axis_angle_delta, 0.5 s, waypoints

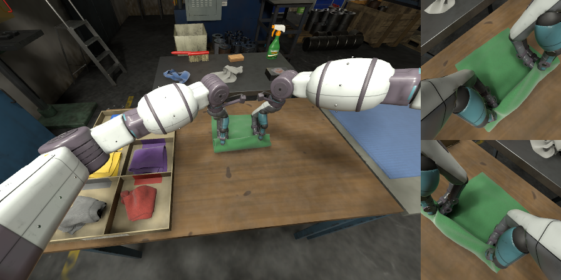R 664 -284 852, -54 0 -84, 83 18 -53, 0, tips 23 49 152, 28 71 154, 6 67 153. L 657 -110 853, -54 0 -84, -83 18 53, 0, tips 21 -45 154, 35 -64 155, 5 -66 155. Base. Head -6 50. Camera 204 -7 1409, 63 -6 -77, -10 -100 0

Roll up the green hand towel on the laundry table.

right position: 1.0 0.0 -0.9; rotation: -0.04 1.00 -0.01 9.7; thumb: 0.2 2.3 -0.9; index: 0.0 -1.9 -0.7; middle: 0.0 -0.5 -0.3
left position: 1.0 0.0 -1.0; rotation: -0.02 1.00 0.01 9.9; thumb: 0.4 -3.1 -1.3; index: -0.6 1.8 -0.8; middle: 0.1 1.1 -0.6
base: 0.0 0.0 0.0
